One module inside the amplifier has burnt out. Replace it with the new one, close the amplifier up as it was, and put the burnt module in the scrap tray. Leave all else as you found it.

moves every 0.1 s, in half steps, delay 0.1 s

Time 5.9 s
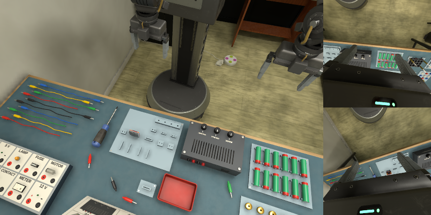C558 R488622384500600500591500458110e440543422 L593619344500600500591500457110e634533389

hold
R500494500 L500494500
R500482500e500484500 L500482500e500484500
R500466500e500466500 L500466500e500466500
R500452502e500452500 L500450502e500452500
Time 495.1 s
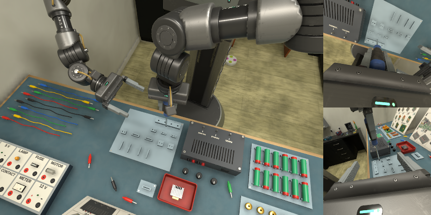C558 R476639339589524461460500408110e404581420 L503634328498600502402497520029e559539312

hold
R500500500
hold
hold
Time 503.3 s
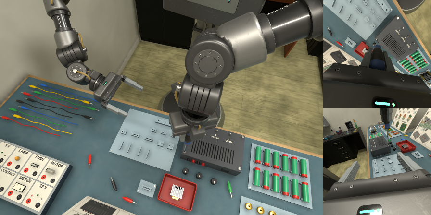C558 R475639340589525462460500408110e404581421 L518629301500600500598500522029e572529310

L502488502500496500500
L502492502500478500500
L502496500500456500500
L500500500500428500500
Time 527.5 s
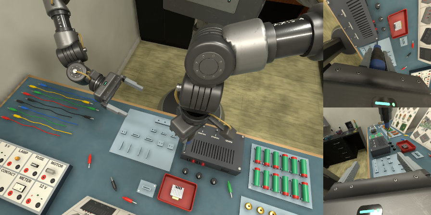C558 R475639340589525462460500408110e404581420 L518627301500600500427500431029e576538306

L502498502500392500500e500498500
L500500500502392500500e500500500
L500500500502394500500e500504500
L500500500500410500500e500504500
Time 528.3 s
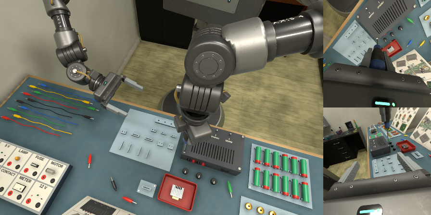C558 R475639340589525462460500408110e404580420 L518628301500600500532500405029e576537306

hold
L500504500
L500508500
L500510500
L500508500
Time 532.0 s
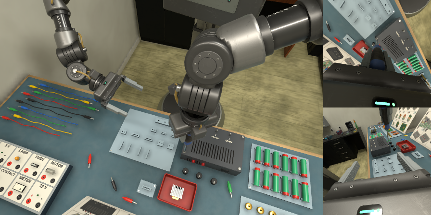C558 R475639340589525462460500408110e404581420 L518629301500600499595500532029e573530310

L500488502
L500488502500496500500
L500492500500478500500
L500496500500456500500
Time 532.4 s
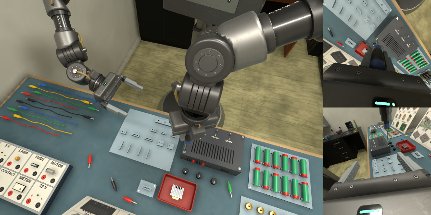C558 R475639340589525462460500408110e404581420 L518628302500600500597500522029e573529310

L500498500500428500500
L500500500500408500500
L500500500500396500500
L502498500500392500500
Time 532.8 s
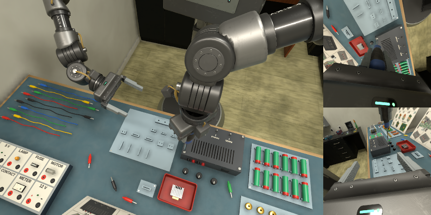C558 R475639340589525462460500408110e404581420 L518628301500600500579500562029e574531309

L500498498500392500500
L500500498500394500500e505512495
L500500500500394500500e500506498
L500500502500394500500e502508496
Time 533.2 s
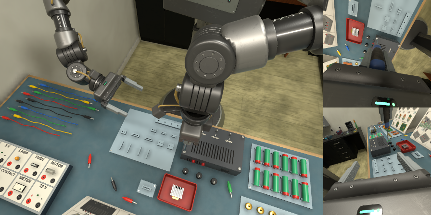C558 R475639340589525462460500408110e404581420 L518627301500600500516500599029e575535307

L500498502500390500500
L500500500500390500500
L500500500500390500500e500502500
L500502500500392500500e498500502
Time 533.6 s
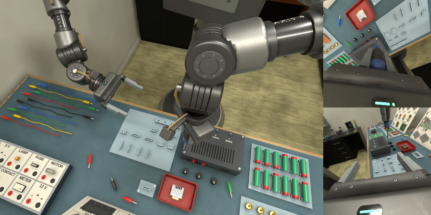C558 R475639340589525462460500408110e404580420 L518627301500600500446500584029e576538306

L500498500498392500500e498494504
L500500502500392500500e498500500
L500498502500390500500e498504498
L500500502500392500500e498498502
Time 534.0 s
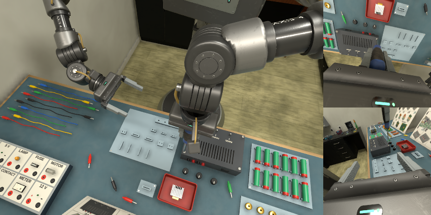C558 R475639340589525462460500408110e404581421 L518628301500600500403500526029e576537306

L502502500500392500500e498500502
L502500500500390500500e500502500
L502498500500390500500e500498500
L502498500500392500500e500502500
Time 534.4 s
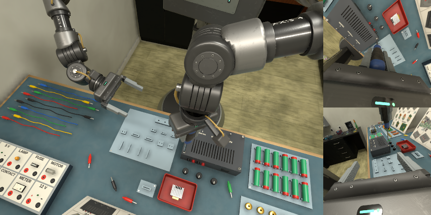C558 R475639340589525462460500408110e404581421 L518628301500600500412500453029e576538306

L502498500502392500500e500498500
L502500500502392500500e500500500
L500498500500392500500e500502498
L500500500500396500500e498498502
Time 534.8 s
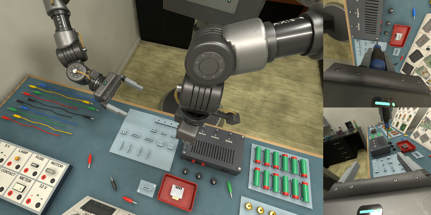C558 R475639339589525462460500408110e404580420 L518628301500600500466500406029e576537306

L500498500500412500500e500494502
L502498500500434500500e500498500
L500498502500462500500e502502498
hold
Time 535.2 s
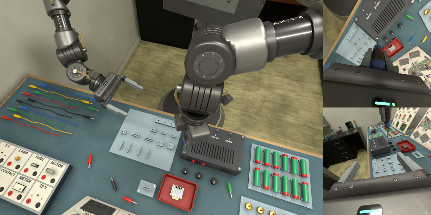C558 R475639340589525462460500408110e404581420 L518627301500600500525500403029e576537306

hold
hold
L500502500
L500508502
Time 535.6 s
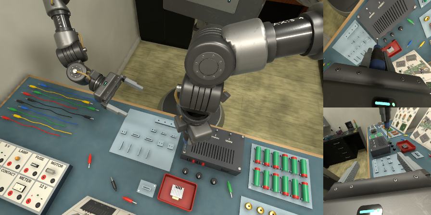C558 R475639340589525462460500408110e404581420 L518628301500600500532500405029e576538306

L502512502
L502510502
L502508502
L502506502500502500500
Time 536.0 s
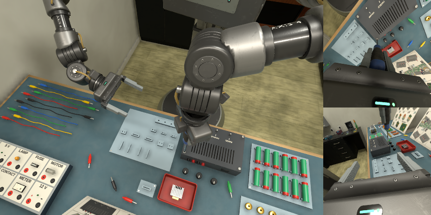C558 R475639340589525462460500408110e404581420 L518629302500600500532500405029e576539306

L502506500500520500500
L500506498502544498500
L500506498502574498500
L500506500502596498500e491484507
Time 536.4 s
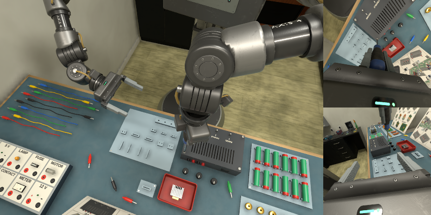C558 R475639340589525462460500408110e404581420 L518629302500600500513500401029e576538306

L500506500500610500500e493478509
L500506500500612500500e491478511
L500506500500612500500e491482511
L498506500500612500500e491482509
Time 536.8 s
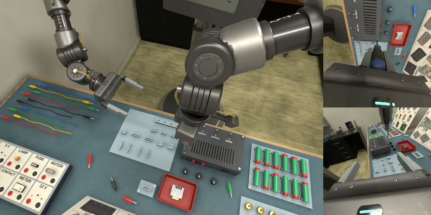C558 R475639340589525462461500408110e404581420 L518629302500600500445500417029e575534308

L500506500500612500500e491482509
L500506500500608500500e495490505
L500506500500592500500e500502498
L500506500500568500500
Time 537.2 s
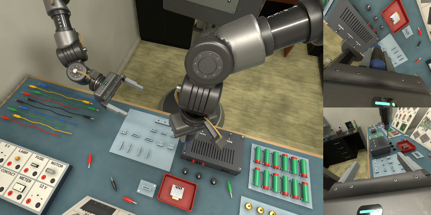C558 R475639340589525462461500408110e404581420 L518629302500600500403500475029e573531309

L500506498502540500500
hold
hold
hold
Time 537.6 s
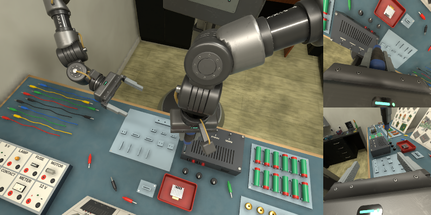C558 R475639340589525462460500408110e404580420 L518629301501600500400501499029e573531309

hold
hold
L500506500
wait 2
L500506500500520502500
L500506500500540502500
L500504500500550502500e504506498
L498504498500548500500e504512497
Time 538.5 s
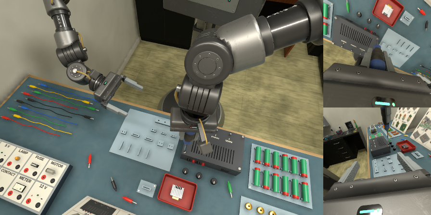C558 R475639340589525462460500408110e404580420 L519629302500600500401500511029e573530310

L498504498502532500500e502510496
hold
hold
hold
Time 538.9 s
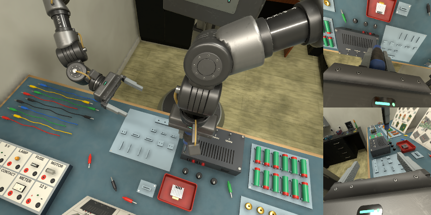C558 R475639340589525462460500408110e404581421 L518630301501600500405501533029e573531309

hold
hold
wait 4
L498504500500520502500
L498504500500540502500
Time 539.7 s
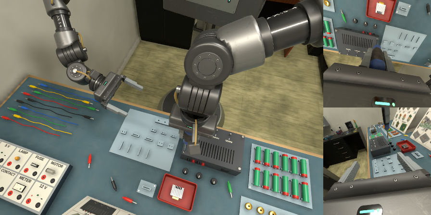C558 R475639340589525462460500408110e404581421 L518630301501600500406500533029e573531309

L498504500500552502500
L498504500500548502500e505508495
L498504500500532502500e507514493
hold
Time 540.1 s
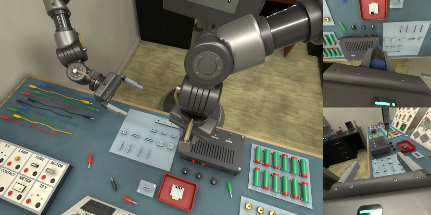C558 R475639340589525462460500408110e404581420 L518630301501600500419501559029e573531310

L500504500502504502500
hold
hold
hold
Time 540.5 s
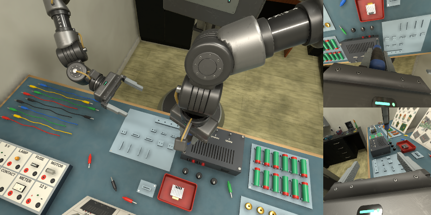C558 R475639340589525462460500408110e404581421 L519630301500600500423500563029e573532309

hold
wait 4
L498506500500520500500
L498506500500538500500
L498506500500550500500
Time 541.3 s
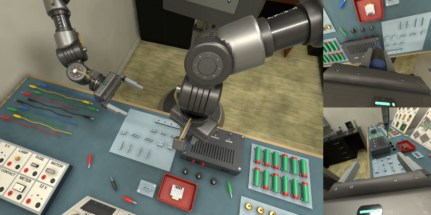C558 R475639340589525462460500408110e404581421 L518630301501600500428501569029e573531309

L500506500502548502500
L500506500502534502500e504504497
Le505508495
hold
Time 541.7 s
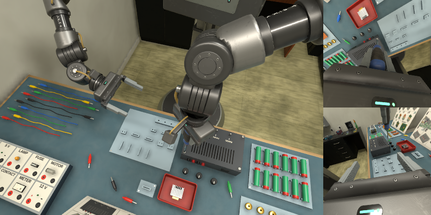C558 R475639340589525462460500408110e404581421 L518630301501600500447500585029e573530310

hold
hold
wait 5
L498506500500520502500
L498506500500540502500
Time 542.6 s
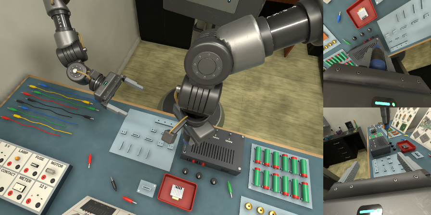C558 R475639340589525462460500408110e404581420 L518630301501600500449500586029e573531310

L498506500502552502500e502508496
L498506500502550500500e505512495
L498506500502534502500
hold
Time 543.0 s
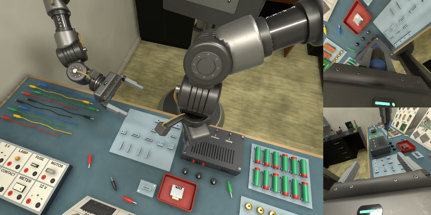C558 R475639340589525462460500408110e404581421 L518630301501600500478500597029e573531310

L498506502500506502500
hold
L498506500
hold
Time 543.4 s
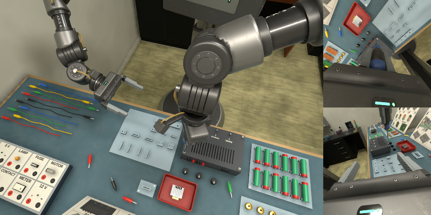C558 R475639340589525462460500408110e404581421 L518630301501600499481501598029e572531310

hold
hold
hold
hold
L498506500502520502500
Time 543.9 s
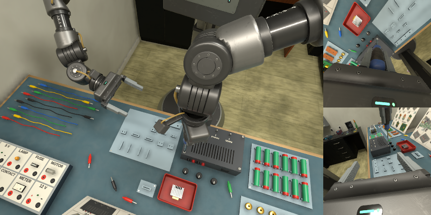C558 R475639340589525462460500408110e404581421 L518630301501600500481500598029e573531309

L498504500502540502500
L498506500502552502500
L498506500500552502500e505510495
L498506500500536502500e507514491
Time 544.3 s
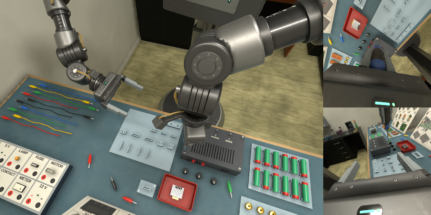C558 R475639340589525462460500408110e404581421 L518630301501600500496500600029e572530310

hold
hold
hold
hold
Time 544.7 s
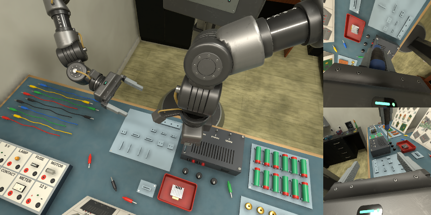C558 R475639340589525462460500408110e404581420 L518630301501600500515500599029e573531309

hold
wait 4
L498506500500512502500
L498506500500522502500
L500506500500528500500
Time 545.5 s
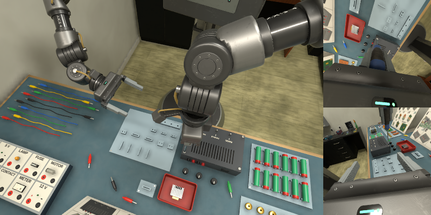C558 R475639340589525462460500408110e404581420 L518630301500600500517500599029e573531309

L500506500502528500500
L500506500502520500500
hold
hold
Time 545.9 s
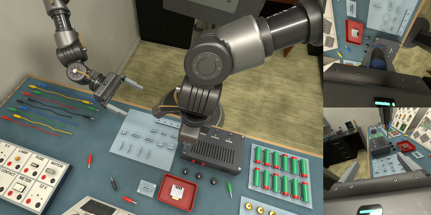C558 R475639340589525462460500408110e404581420 L518630301501600500531500595029e573531309

hold
hold
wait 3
L500504500500514502500
L500504500500524502500
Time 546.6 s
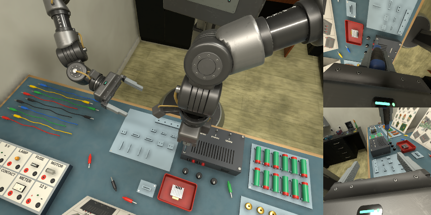C558 R475639340589525462460500408110e404581420 L518630301501600500532500595029e573531309

L500504500500530500500
L498504500500528500500
L498504500500520500500
hold
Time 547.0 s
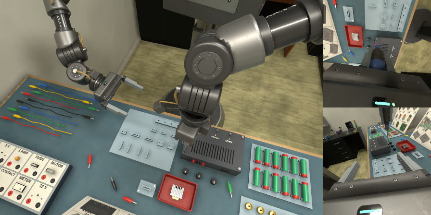C558 R475639340589525462460500408110e404581420 L518630301500600500546500589029e572530310

hold
hold
hold
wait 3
L500504500500514502500e504508497
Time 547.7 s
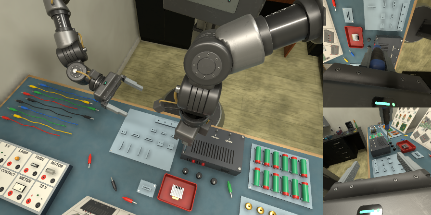C558 R475639340589525462460500408110e404581420 L518630301501600500548500588029e572530310

L500504500500524502500e509514493
L500504500500530502500e507512493
L500504500502528500500
L500504500502520500500
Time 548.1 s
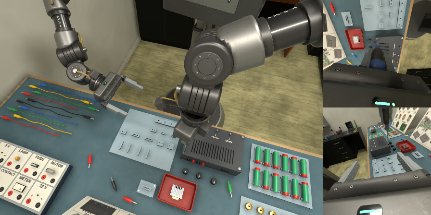C558 R475639340589525462460500408110e404581421 L518630301500600500558500581029e573531309

hold
hold
hold
hold
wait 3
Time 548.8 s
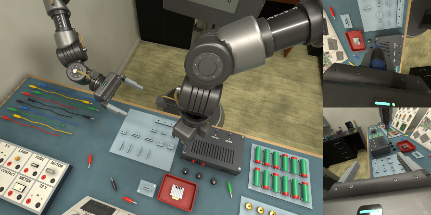C558 R475639340589525462460500408110e404581420 L518630301500600500562500579029e573531309

L500504500500500500500
L500504502500498500500
L500504502500494500500
L500502502500492500500
L500500500
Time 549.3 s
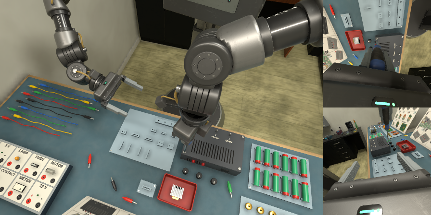C558 R475639340589525462460500408110e404581420 L518630301500600500560500580029e573531309

L500496500
hold
hold
hold
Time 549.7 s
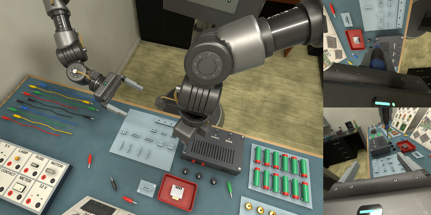C558 R475639339589525462460500408110e404581420 L518629301500600500558500581029e573531309

L500494500500492500500
L500490500500482500500
L500486500500472500500
L502484500500466500500
L502484500500462500500
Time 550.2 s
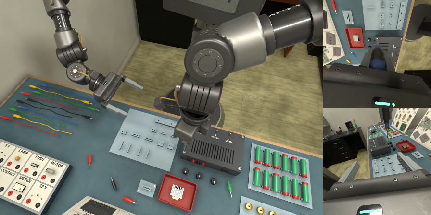C558 R475639340589525462460500408110e404581420 L518628301500600500550500587029e574531309

L502484500500462500500
L504486500500462500500
L506488499500460500500
L508490497500460500500
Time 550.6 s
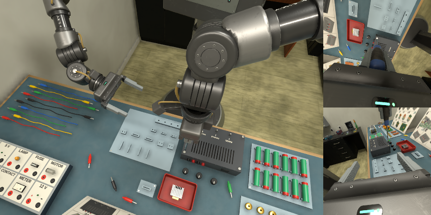C558 R475639340589525462460500408110e404581420 L519625301500600500525500597029e575530309

L508492497500462500500
L510494497500462500500
L513496495500460500500
L515498496500460500500
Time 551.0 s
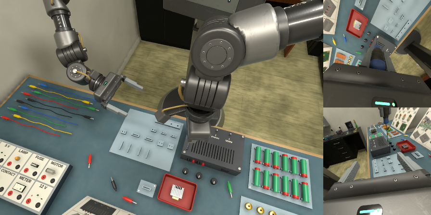C558 R475639340589525462460500408110e404581420 L520623301500600500499500600029e577531308

L517500496500462500500
L517502496500462500500
L517502496500462500500
L517500496500462500500e514500498
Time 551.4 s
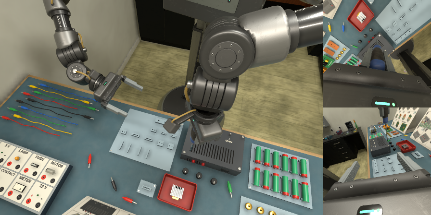C558 R475639340589525462460500408110e404581420 L523623300500600500472500596029e581532306

L517500496500460500500
L517500496500460500500
L517500496500462500500
L517498496500462500500
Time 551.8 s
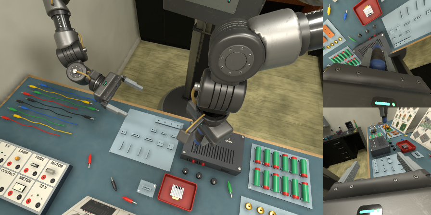C558 R475639340589525462460500408110e404581421 L526623299500600500447500585029e584533305

L517498496500462500500
L519498496500460500500
L519500496500460500500
L519500496500462500500e514494500
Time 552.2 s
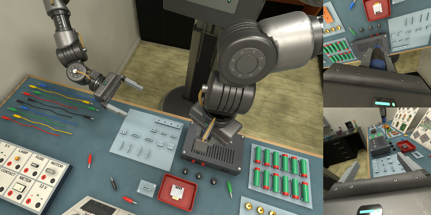C558 R475639340589525462460500408110e404581421 L530623298500600500427500568029e588534304

L517500494500462500500e510484503
L517498496500462500500e510486503
L517500496500460500500
L517500496500460500500
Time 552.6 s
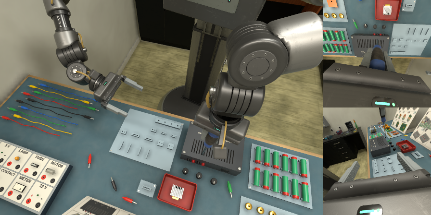C558 R475639340589525462460500408110e404580420 L533623297500600500411500546029e591533304

L517500494500460500500
L517500494500462500500
L515500496500462500500
L514500498500460498500
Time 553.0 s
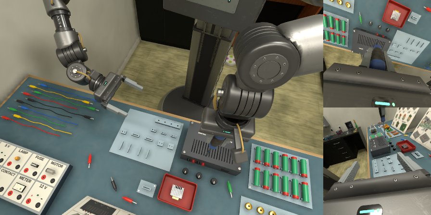C558 R475639340589525462460500408110e404581420 L536623296500600500403500524029e594534304

L514500498500460498500
L517498496500462500500e512492503
L517498496500462500500e513482506
L517498496500462500500e514484504
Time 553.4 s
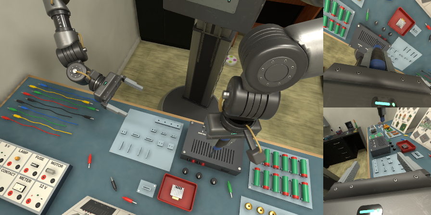C558 R475639340589525462460500408110e404581420 L539624295500600500400500494029e597535303

L517498496500462500500
L517498496500462500500
L519500496500460500500
L517498494500460500500
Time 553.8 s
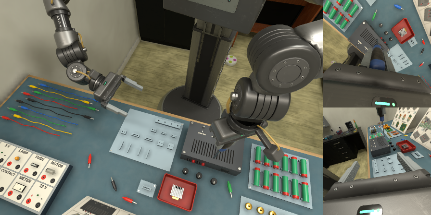C558 R475639340589525462460500408110e404580420 L543623294500600500405500468029e600533303

L517498494500460500500
L515498494500462500500
L517498496500462500500
L517498496500462500500e512492503
